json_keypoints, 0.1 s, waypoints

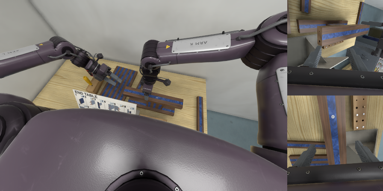R 388 59 273, -1 0 -100, -100 0 1, 92. L 384 256 307, 0 -71 -71, 1 -71 71, 62. Base. Camera 115 19 793, 42 11 -90, 25 -97 0
{"right": {"points": [388.8, 58.4, 393.1, 444.0, 58.6, 272.8, 332.3, 59.0, 273.4]}, "left": {"points": [383.8, 340.5, 392.0, 383.7, 226.8, 336.0, 383.3, 284.6, 278.2]}, "base": [0.0, 0.0, 0.000]}

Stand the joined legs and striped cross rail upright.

{"right": {"points": [388.3, 57.9, 353.1, 444.0, 59.3, 233.0, 332.3, 58.3, 233.2]}, "left": {"points": [383.2, 340.3, 393.2, 383.1, 226.9, 336.5, 382.6, 285.0, 279.1]}, "base": [-0.1, 0.2, 0.000]}
